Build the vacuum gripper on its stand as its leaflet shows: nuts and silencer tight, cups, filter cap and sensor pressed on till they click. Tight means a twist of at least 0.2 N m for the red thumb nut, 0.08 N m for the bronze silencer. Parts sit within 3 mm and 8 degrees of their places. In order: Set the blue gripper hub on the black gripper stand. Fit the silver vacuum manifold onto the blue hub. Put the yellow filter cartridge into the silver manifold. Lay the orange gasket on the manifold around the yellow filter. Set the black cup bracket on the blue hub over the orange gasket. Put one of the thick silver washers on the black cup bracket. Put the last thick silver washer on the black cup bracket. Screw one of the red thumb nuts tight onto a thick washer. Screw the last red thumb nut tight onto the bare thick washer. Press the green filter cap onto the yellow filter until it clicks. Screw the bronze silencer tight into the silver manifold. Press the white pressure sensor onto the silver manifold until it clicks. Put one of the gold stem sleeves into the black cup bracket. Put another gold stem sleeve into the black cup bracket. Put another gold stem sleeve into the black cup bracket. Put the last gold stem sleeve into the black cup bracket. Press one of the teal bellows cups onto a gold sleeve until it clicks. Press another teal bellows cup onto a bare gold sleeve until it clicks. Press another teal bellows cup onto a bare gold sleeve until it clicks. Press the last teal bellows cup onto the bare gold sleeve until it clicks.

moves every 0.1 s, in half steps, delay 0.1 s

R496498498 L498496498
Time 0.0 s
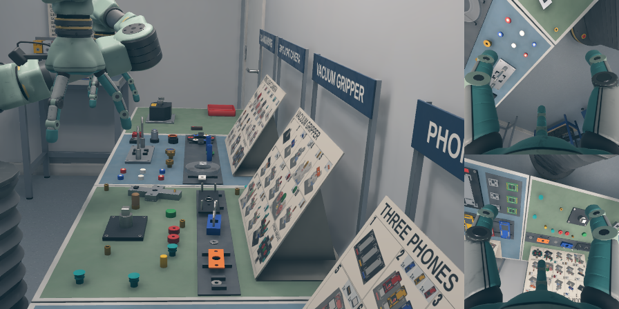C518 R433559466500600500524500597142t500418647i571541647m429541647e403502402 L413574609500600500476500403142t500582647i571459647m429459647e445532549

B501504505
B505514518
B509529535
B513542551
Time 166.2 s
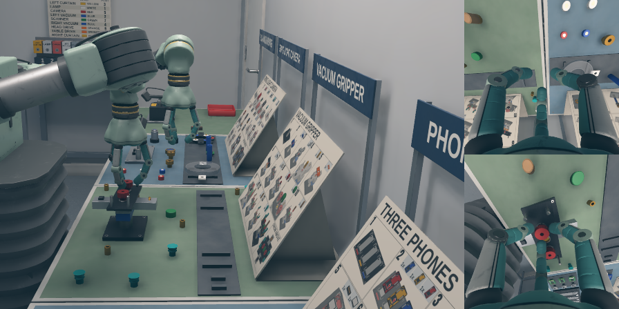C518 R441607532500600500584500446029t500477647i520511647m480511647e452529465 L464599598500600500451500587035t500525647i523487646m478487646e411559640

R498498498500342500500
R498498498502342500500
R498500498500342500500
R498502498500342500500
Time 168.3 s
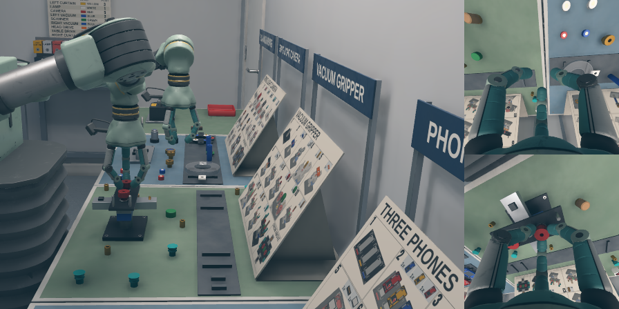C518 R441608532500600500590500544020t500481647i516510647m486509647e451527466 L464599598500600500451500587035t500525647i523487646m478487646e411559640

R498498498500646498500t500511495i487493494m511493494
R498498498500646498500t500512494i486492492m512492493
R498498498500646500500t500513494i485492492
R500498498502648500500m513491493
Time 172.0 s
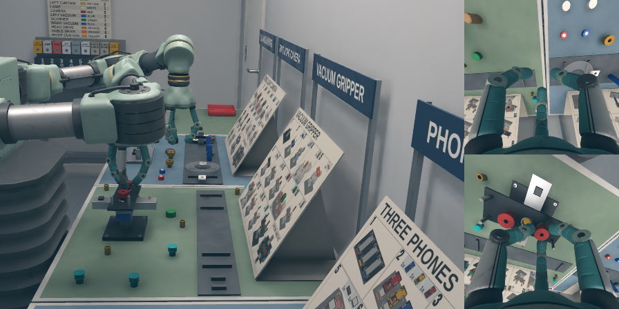C518 R441607532500600500491500600027t500478647i519512646m482510646e457552464 L464599598500600500451500587035t500525647i523487646m478487646e411559640

R498494498500346500500m498501500
R498496498500340500500
R498496498502338500500i500499500
R498496498502338500500e496472498
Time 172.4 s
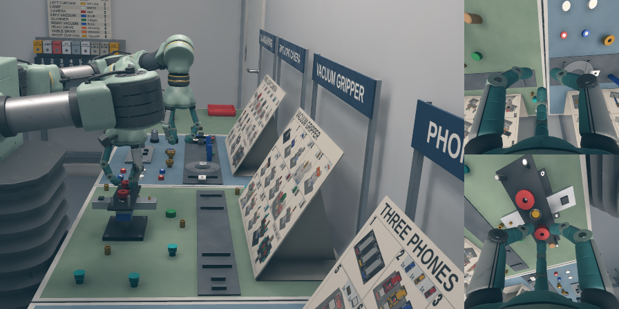C518 R441607532500600500420500561029t500477647i519512647m480511646e457545463 L464599598500600500451500587035t500525647i523487646m478487646e411559640

R498498498500336500500
R498498498500336500500
R498498498500336500500
R498498498500338500500
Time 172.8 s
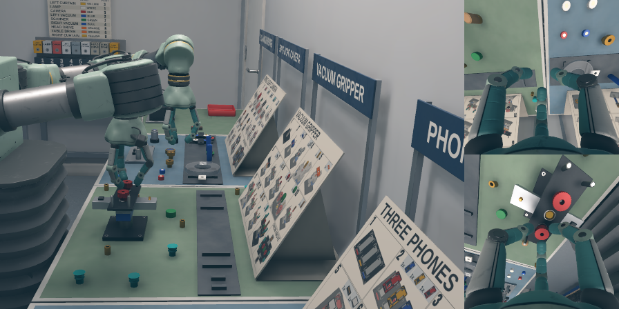C518 R441607532500600500402500478029t500477647i520511647m480511646e456540464 L464599598500600500451500587035t500525647i523487646m478487646e411559640

R498496498502338500500
R498498498502336500500
R498498496502336500500
R498498496500336500500
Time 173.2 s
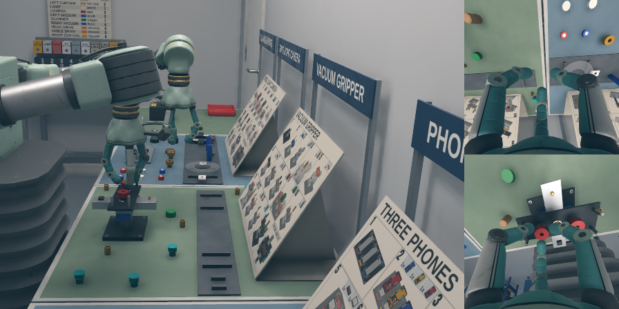C518 R441607532500600500454500411029t500477647i520511647m480511646e454535464 L464599598500600500451500587035t500525647i523487646m478487646e411559640

R498496498500336500500
R498496498500338500500
R498496498502338500500
R498498498502338500500
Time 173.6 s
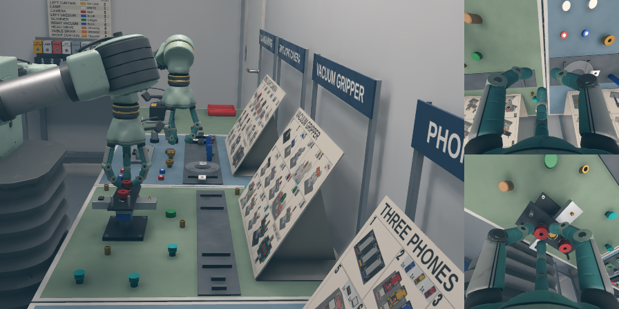C518 R441607532500600500548500412029t500477647i520511647m480511646e453531465 L464599598500600500451500587035t500525647i523487646m478487646e411559640

R498498496502336500500
R498498498502336500500
R498498498500336500500
R498500498500336500500
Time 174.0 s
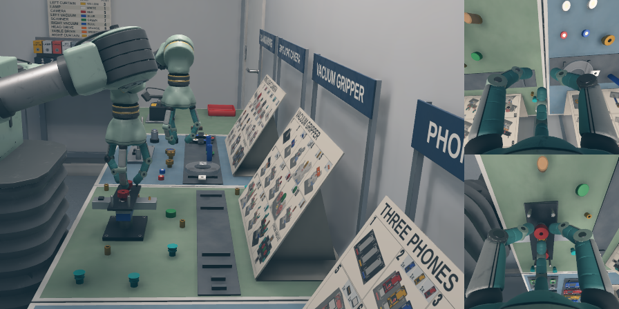C518 R441607532500600500596500471029t500477647i520511647m480511646e452529465 L464599598500600500451500587035t500525647i523487646m478487646e411559640

R498500498500336500500
R498504498502336500500
R498504498502346500500
R498504496502386500500
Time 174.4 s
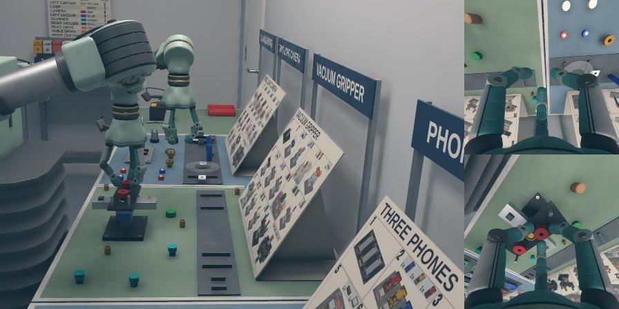C518 R441608532500600500584500554029t500477647i519511647m480511646e452527465 L464599598500600500451500587035t500525647i523487646m478487646e411559640

R498502496500434500500
R498500498500472500500
R498498498
hold
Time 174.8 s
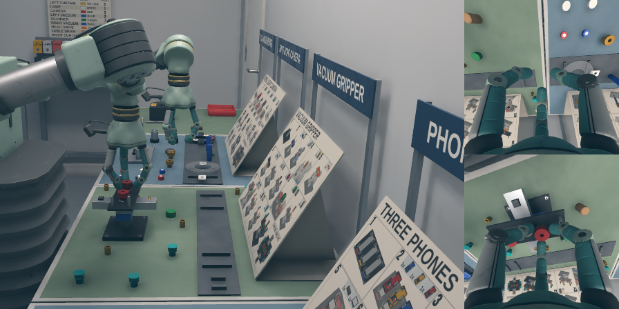C518 R441608532499600500565500576029t500477647i519511647m480511646e451526466 L464599598500600500451500587035t500525647i523487646m478487646e411559640

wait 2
Rt500506500i496497500m504498500
hold
Rt500506500i496497500m504498500
R498498498500508498500t500501499i500500499m504498500
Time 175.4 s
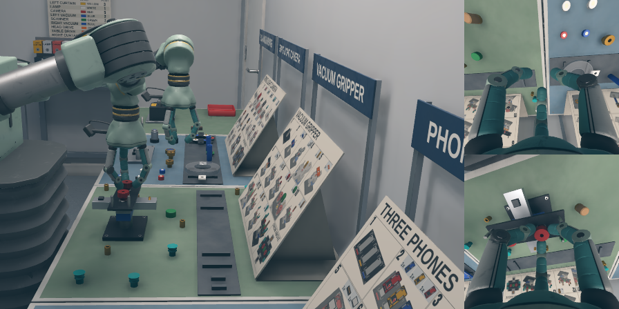C518 R441608532499600500565500576022t500481648i517510647m483510647e451527466 L464599598500600500451500587035t500525647i523487646m478487646e411559640

R498498498500546498500t500504498i496497498m503498499
R498498498500590500500t500508496i491494495m508495496
R498498498500626500500t500510496i488494495m509494495
R498498498500642500500
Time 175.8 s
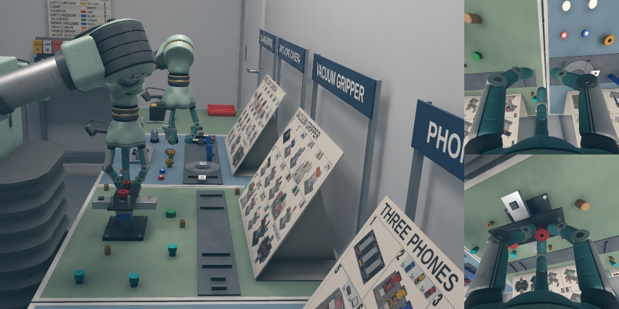C518 R441608532500600500582500557021t500482647i517509646m484509647e452527466 L464599598500600500451500587035t500525647i523487646m478487646e411559640

R498498498500648500500t500510496m509494495
R498496498500650500500t500511496i487493494m511493494
R498496498500652500500t500511495i486492493m512492493
R498498498500652500500t500510496i488493494m511493494e510528495
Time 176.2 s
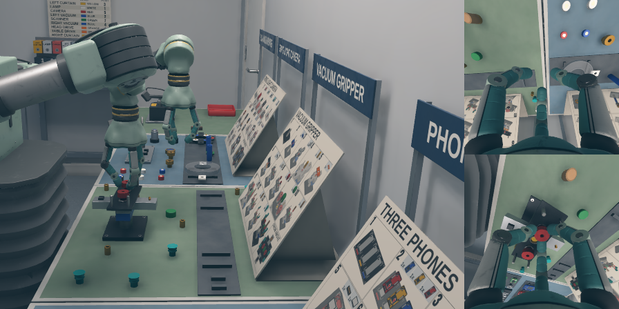C518 R441608532500600500598500482020t500483647i516509647m485509647e452529465 L464599598500600500451500587035t500525647i523487646m478487646e411559640

R498498498500652500500t500511495i486492493m512492493
R498498498500652500500m513491493
R498496498500652500500
R498496498500652500500
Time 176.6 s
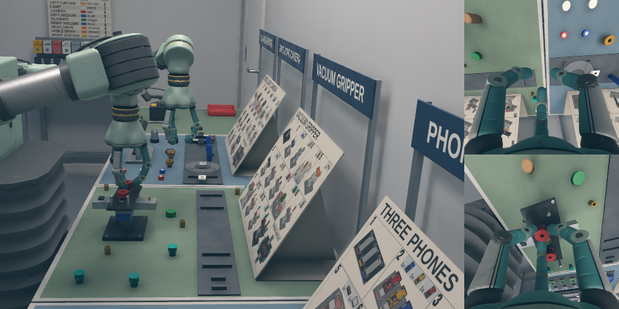C518 R441608532500600500555500416020t500483647i516509647m485509646e454533464 L464599598500600500451500587035t500525647i523487646m478487646e411559640

R498496498500652500500
R498496498500652500500
R498498496500652500500
R496498498500650500500
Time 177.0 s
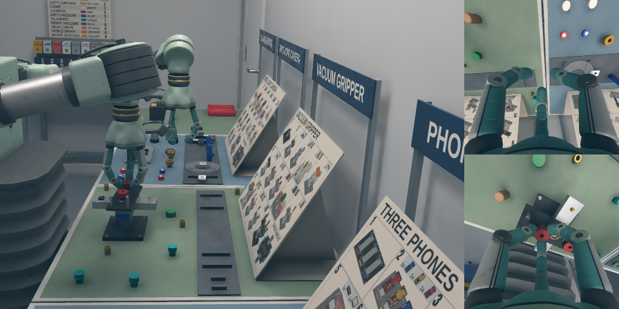C518 R441608532500600500477500403020t500483647i516509647m485509646e455536464 L464599598500600500451500587035t500525647i523487646m478487646e411559640

R496498496500650500500
R496496498500650500500
R498496498500652500500
R498496498498652500500
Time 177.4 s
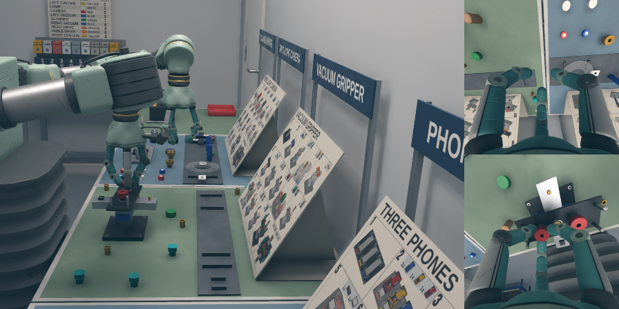C518 R441608532500600500409500458020t500482647i516509647m485509646e456540463 L464599598500600500451500587035t500525647i523487646m478487646e411559640

R498498498500652500500
R498498498500652500500
R496498498500652500500t500510496i487494494m510492494
R496496496500652502500t500508496i489495495m508493495
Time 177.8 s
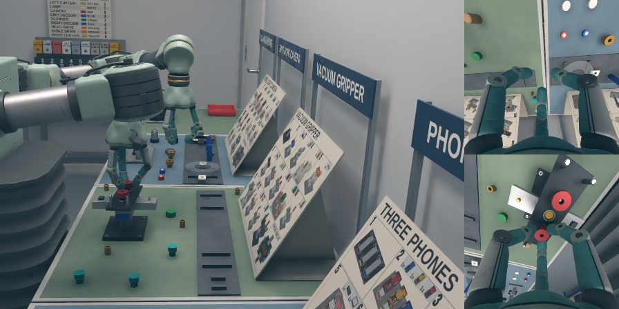C518 R441608532500600500404500527020t500482647i516509647m485509646e457545463 L464599598500600500451500587035t500525647i523487646m478487646e411559640

R496496498500652500500t500510495i488494494m510493494
R498496498500652500500t500511495i487493493m512492493
R498496498500652500500t500512495i486492493m513492493
R498496498500644500500
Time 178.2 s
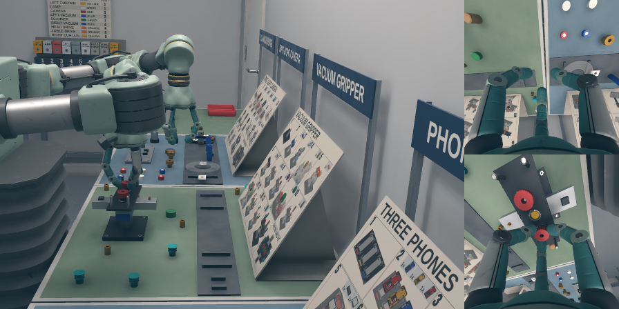C518 R441608532500600500454500589020t500482647i516509646m484509646e457551463 L464599598500600500451500587035t500525647i523487646m478487646e411559640

R496496498500606500500t500511495i487493493m512492493
R498496498500562500500t500512495i486493493m513491493
Rt500510496i488494495m511493494
R498496498t500508496i491495495m509494495
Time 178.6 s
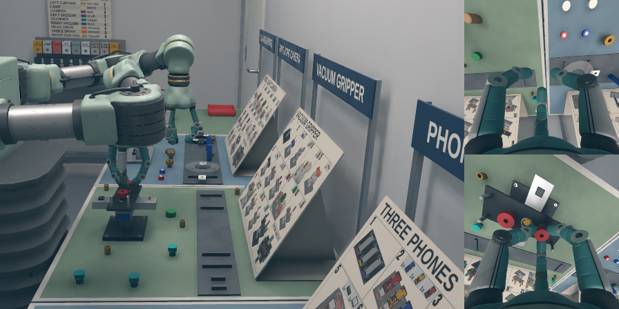C518 R441608532500600500507500600020t500482647i515510646m484509646e458554464 L464599598500600500451500587035t500525647i523487646m478487646e411559640

hold
Ri490494495
Rt500505499i495497498m505497498
Rt500501500i500500501m501500500
Rt500499500i501501500m499501500
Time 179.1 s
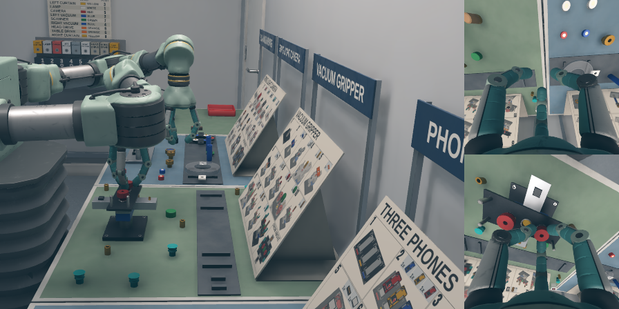C518 R441608532500600500509500600022t500481647i517510647m483509647e458554464 L464599598500600500451500587035t500525647i523487646m478487646e411559640

Rt500497500i502501500m498501500
R498494498500474500500t500497499i503502499m497501499
R498490498500428500500
R498488498500382500500t500498500m499501500e498470498
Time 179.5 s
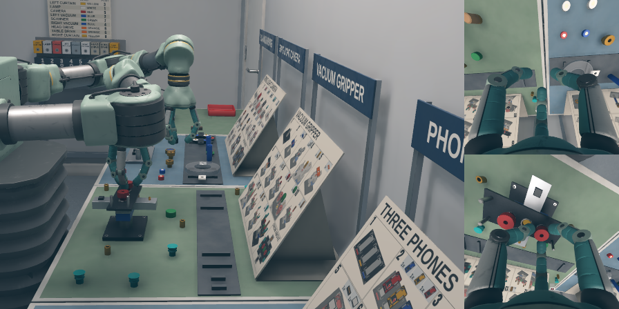C518 R441607532500600500490500600028t500478647i519512646m481510646e458553464 L464599598500600500451500587035t500525647i523487646m478487646e411559640

R498492498500352500500t500499500i501500500e496462500
R498494498500342500500e496462498
R498498498500338500500
R498496498500338500500
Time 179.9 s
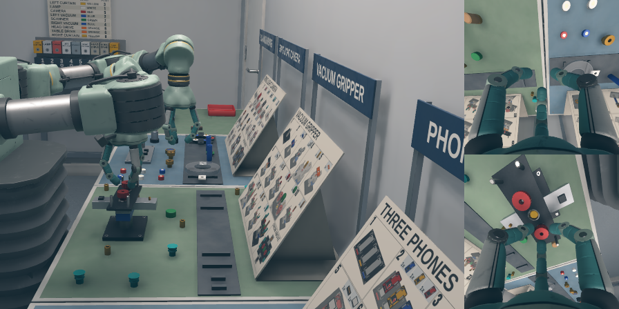C518 R441607532500600500427500568029t500477647i520512646m480511647e457547464 L464599598500600500451500587035t500525647i523487646m478487646e411559640

R498498496500336500500
R498496498502336500500
R498498496502336500500
R498498498500338500500
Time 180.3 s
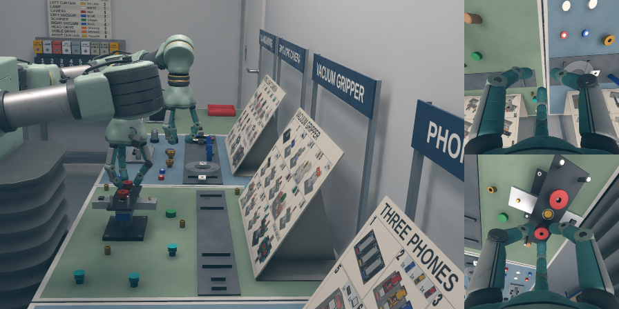C518 R441607532500600500401500487029t500477647i520512646m480511647e456541463 L464599598500600500451500587035t500525647i523487646m478487646e411559640

R498498498500338500500
R498498498500338500500
R498496498500336500500
R498496498502336500500
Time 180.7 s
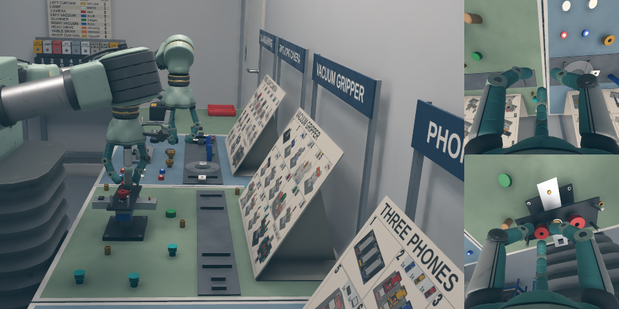C518 R441607532500600500445500416029t500477647i520512646m480511647e455536464 L464599598500600500451500587035t500525647i523487646m478487646e411559640

R498496496500336500500
R498498496500336500500
R498498498500336500500
R498498498500336500500
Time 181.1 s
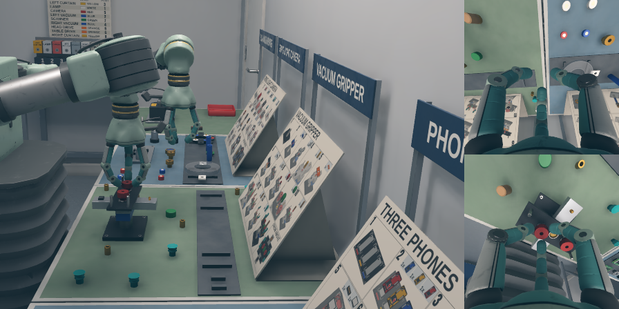C518 R441607532500600500530500405029t500477647i520512646m480511647e453532465 L464599598500600500451500587035t500525647i523487646m478487646e411559640

R498498498500338500500
R498498498500338500500
R498500496500338502500
R498502498500336502500
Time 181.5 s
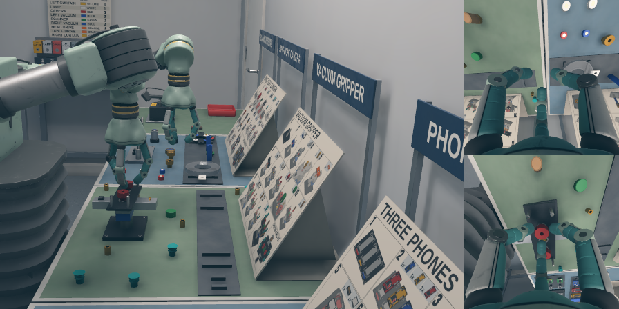C518 R441607532500600500592500461029t500477647i520512646m480511647e452529465 L464599598500600500451500587035t500525647i523487646m478487646e411559640

R498506498500336500500
R498506498502362500500
R498504498502408500500
hold
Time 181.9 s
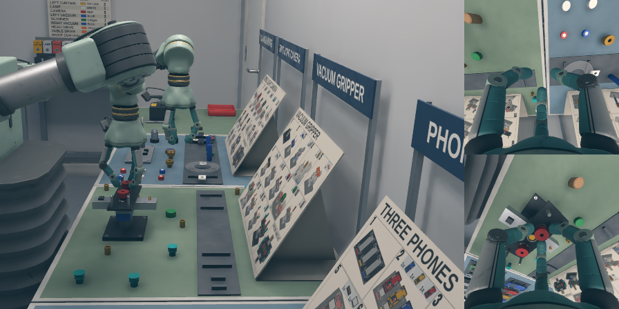C518 R441608532500600500593500536029t500477647i520511646m480511647e452527466 L464599598500600500451500587035t500525647i523487646m478487646e411559640

hold
hold
hold
Rt500504500i497498500m504498500
Rt500505500i496498500
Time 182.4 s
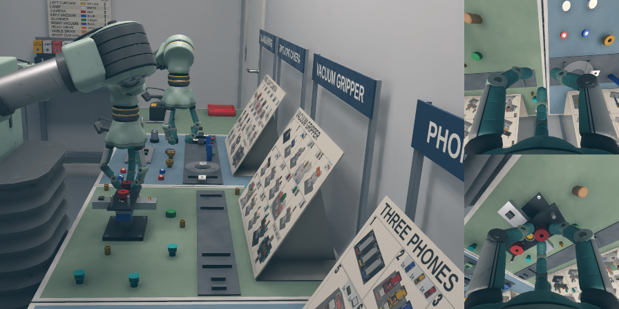C518 R441608532500600500590500543029t500477647i520511646m481511647e452527465 L464599598500600500451500587035t500525647i523487646m478487646e411559640

Rt500505500i496498500m505497500
R498498498500508500500t500501500i496498500m505497500
R498498498500542500500t500505498i495497498m506497497
R498498498500584500500t500513494i485491492m515491491
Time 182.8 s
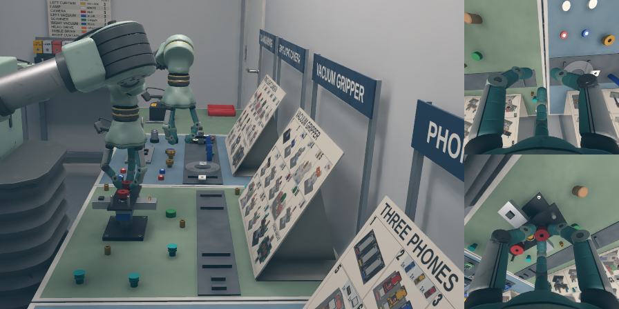C518 R441608532500600500591500541022t500481647i517510647m484509648e452527465 L464599598500600500451500587035t500525647i523487646m478487646e411559640

R498498498500618500500t500519490i478487486m522487485
R498498498500634500500t500519490i477488485m522486485e508522498
R498496498500640500500
R496496498500642500500i476488485m522485485
